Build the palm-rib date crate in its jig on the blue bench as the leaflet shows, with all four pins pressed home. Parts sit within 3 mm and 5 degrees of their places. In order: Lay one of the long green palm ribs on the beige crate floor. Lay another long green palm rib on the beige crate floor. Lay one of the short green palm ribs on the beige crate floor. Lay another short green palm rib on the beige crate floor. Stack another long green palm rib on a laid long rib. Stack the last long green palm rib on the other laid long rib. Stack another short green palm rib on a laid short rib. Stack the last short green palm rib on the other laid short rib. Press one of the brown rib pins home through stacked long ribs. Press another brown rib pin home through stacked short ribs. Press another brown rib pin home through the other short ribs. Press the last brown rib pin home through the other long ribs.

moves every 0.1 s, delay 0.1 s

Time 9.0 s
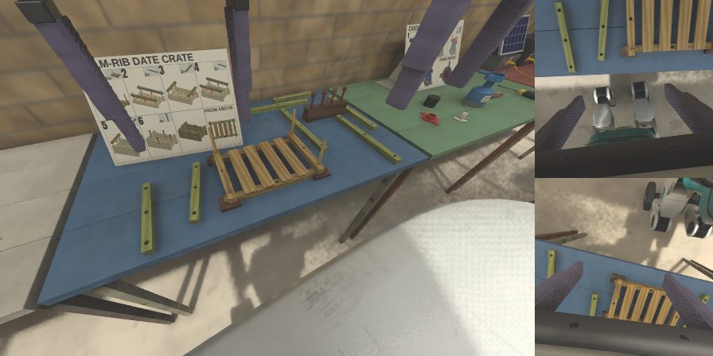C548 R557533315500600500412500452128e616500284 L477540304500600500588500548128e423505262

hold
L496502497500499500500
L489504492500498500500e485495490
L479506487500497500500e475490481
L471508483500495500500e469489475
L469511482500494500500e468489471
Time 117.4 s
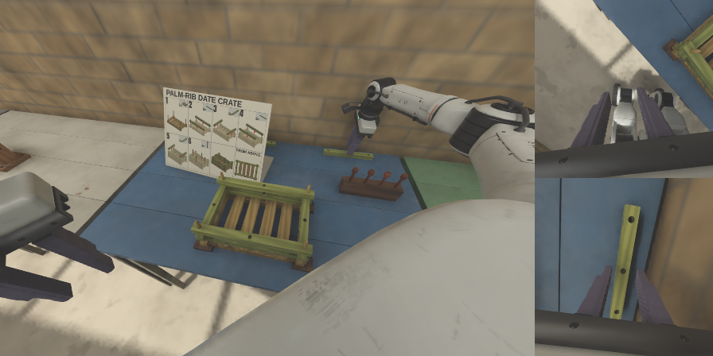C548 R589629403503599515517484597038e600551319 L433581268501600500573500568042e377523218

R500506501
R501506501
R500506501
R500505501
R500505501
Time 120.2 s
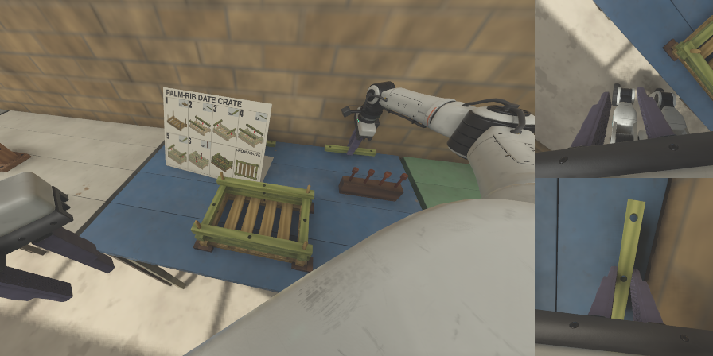C548 R590627402503599516517484597021e603549318 L433581268500600500573500568042e377523218

R493463480498504501500
R489466476497505501500
R486468473496506501500
R483472471495508501500
R481476469495509501500
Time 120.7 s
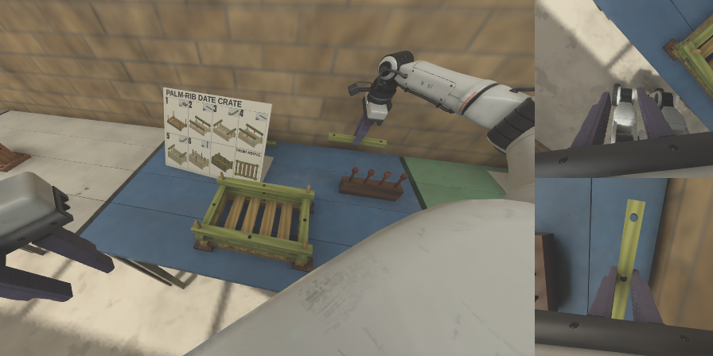C548 R584607390503599512526488596021e610544312 L433581268501600500573500568042e377523219

R479482467496511501500
R477489466496514502500
R478493469497516502500
R479495473497516501500
R481497476497517501500
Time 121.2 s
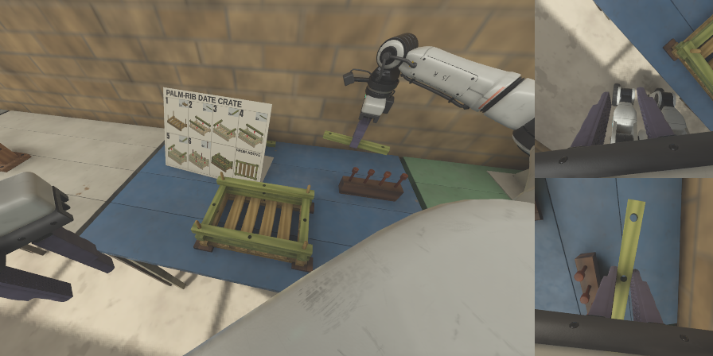C548 R573599372503600506549493587021e614542308 L433581268500600500573500568042e377523219

R483497479498517502500
R485497481499517502500
R486498482499517501500
R486498482498517501500
R486498483498516501500
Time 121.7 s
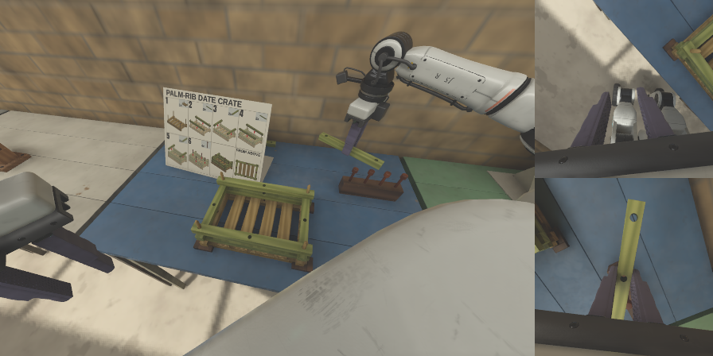C548 R564598361502600503575497567021e615542307 L433581268500600500573500568042e377523219

R486499483499516501500
R486499483500517501500
R485499483500517501500
R485500482499517501500
R485500481499517501500
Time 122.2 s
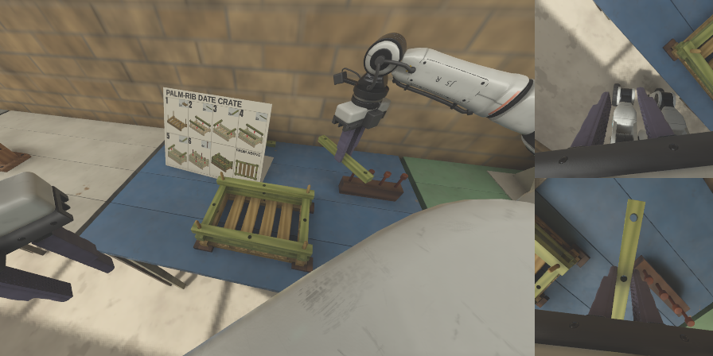C548 R557597353501600501591498542021e615542307 L433581268500600500573500568042e377523219

R485500480499517501500e500497501
R482499478499517501500e498497503
R480499475500517501500e496499505
R477499471500516500500e494501507
R475500467499514500500e493500510
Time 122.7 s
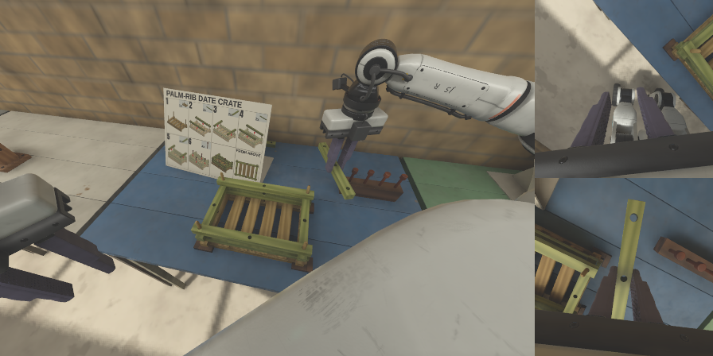C548 R546597339500600501600500508021e613542308 L433582268500600500573500568042e377523218

R475502465499513500500
R475504465499511501500
R476507465499509501500
R477508467499508500500
R480507474500506500500
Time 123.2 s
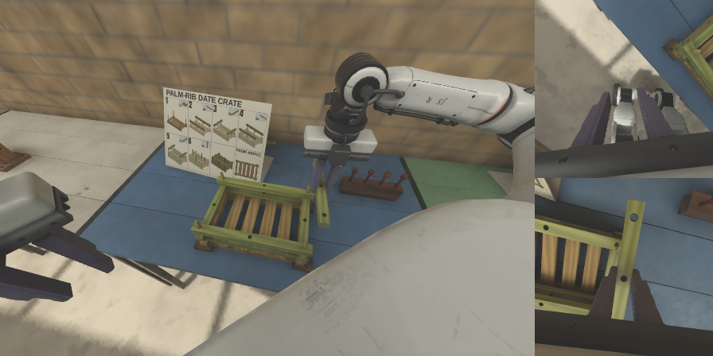C548 R532599320500600500599500486021e606543316 L433581268500600500573500568042e377523219

R486505481500504500500
R493503490
R498501497
hold
hold
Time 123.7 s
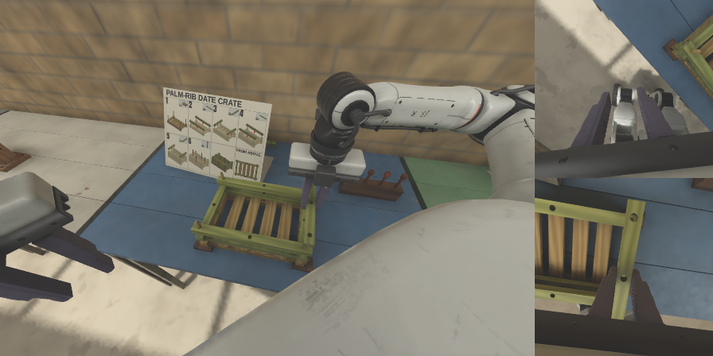C548 R527601313500600500598500481021e602544319 L433581268500600500573500568042e377523218

hold
R500502500499501500500
R499504499
R499505499
R500506499
R500506499
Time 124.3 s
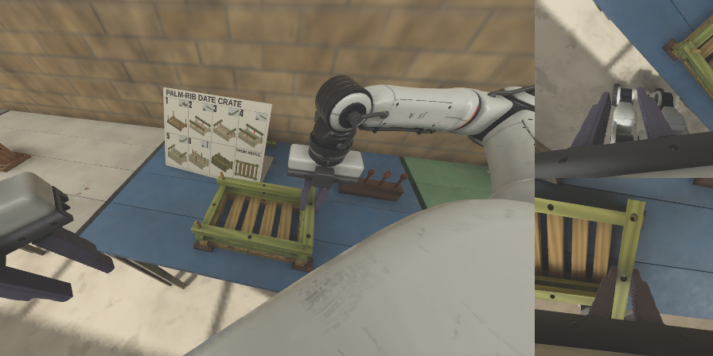C548 R527603313500600499598500481021e602545319 L433581268501600500573500568042e377523218

R500506500
R500506500
R500505500
R500505500
R500506500
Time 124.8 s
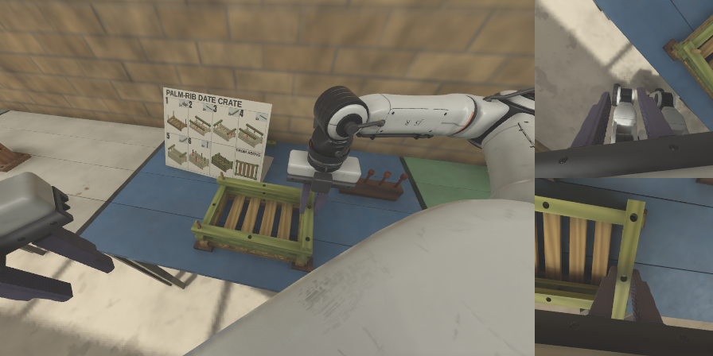C548 R527606313500600499598500481021e602546319 L433581268501600500573500568042e377523218

R500506500
R500506500
R500506500
R500505500
R500505500
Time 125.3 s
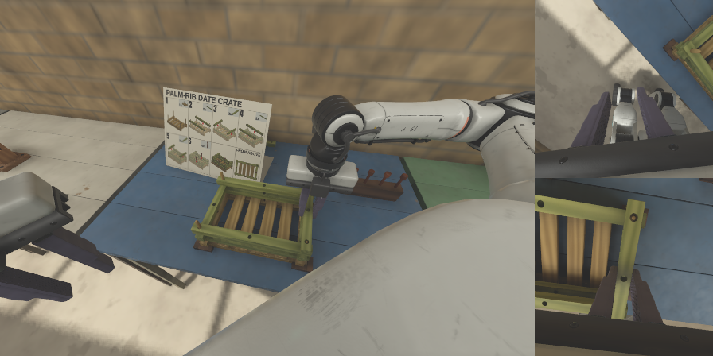C548 R527610313500600499598500481021e602547319 L433581268500600500573500568042e377523218

R500505500
R500505499
R500505499
R500505500
hold
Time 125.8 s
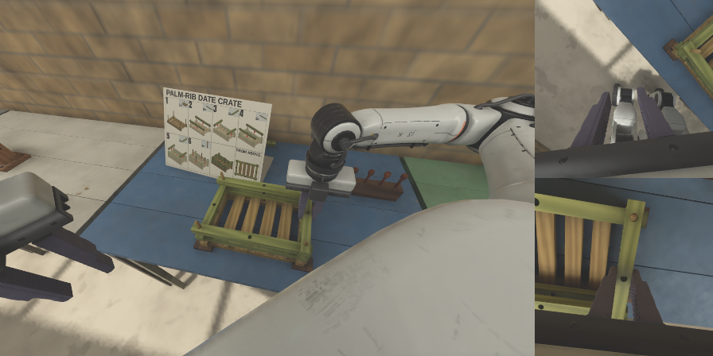C548 R527612313500600500598500481021e602548318 L433581268500600500573500568042e377523219

R500500500500500500500
hold
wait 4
R500500500500500500521
hold
hold
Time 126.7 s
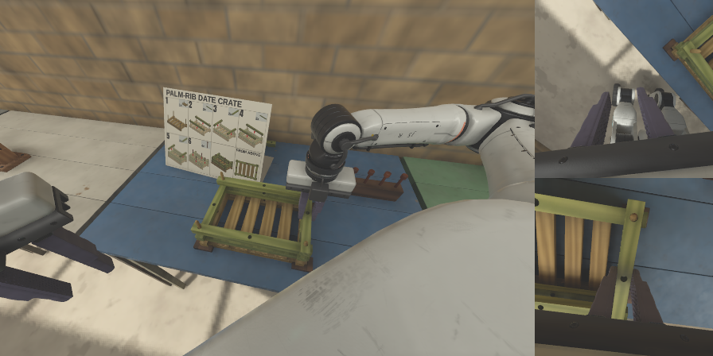C548 R527612313500600500598500481021e602548318 L433581268500600500573500568042e377523218

hold
hold
hold
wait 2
R500490500500500500538
R500479501500499500500
